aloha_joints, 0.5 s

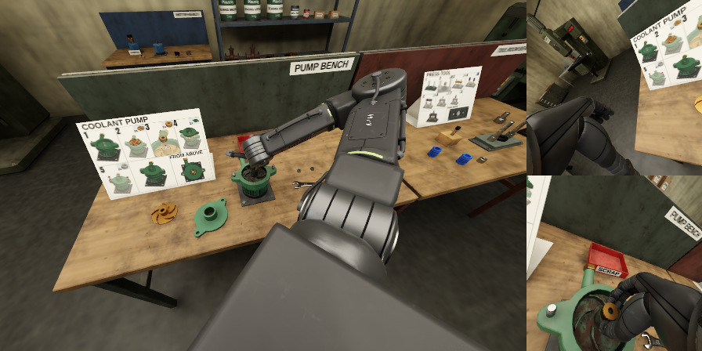R joints -6 100 -19 133 41 -77 131, 385 -431 129, 16 6 -98, 34 -94 0, 23, tips 13 19 104, 20 54 105, 5 54 105, -8 34 55, -18 33 50. L joints 103 37 -90 105 68 -81 69, 559 102 305, 0 0 -100, -100 0 0, 81, tips 13 10 103, 18 -89 104, 3 -90 105, -11 -90 102, -24 -88 86. Torso joints 750. Base. Head -56 48. Camera 98 -67 599, 38 -56 -74, -83 -56 0
[1.803, 0.652, -1.567, 1.827, 1.187, -1.419, 1.204, 1.00, 0.013, 0.010, 0.103, 0.018, -0.089, 0.104, 0.003, -0.090, 0.105, -0.011, -0.090, 0.102, -0.024, -0.088, 0.086, -0.112, 1.751, -0.329, 2.324, 0.721, -1.343, 2.288, 0.29, 0.013, 0.019, 0.104, 0.020, 0.054, 0.105, 0.005, 0.054, 0.105, -0.008, 0.034, 0.055, -0.018, 0.033, 0.050, 0.750, 0.000, 0.000, 0.000, -0.970, 0.830]

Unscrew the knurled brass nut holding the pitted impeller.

[1.804, 0.651, -1.566, 1.823, 1.189, -1.419, 1.201, 1.00, 0.013, 0.010, 0.103, 0.018, -0.089, 0.104, 0.003, -0.090, 0.105, -0.011, -0.090, 0.102, -0.024, -0.088, 0.086, -0.055, 2.095, -0.651, 2.239, 0.466, -0.420, 1.807, 0.07, 0.014, 0.033, 0.101, 0.019, 0.050, 0.104, 0.005, 0.045, 0.103, -0.008, 0.034, 0.052, -0.017, 0.034, 0.047, 0.748, 0.000, 0.000, 0.000, -0.969, 0.830]
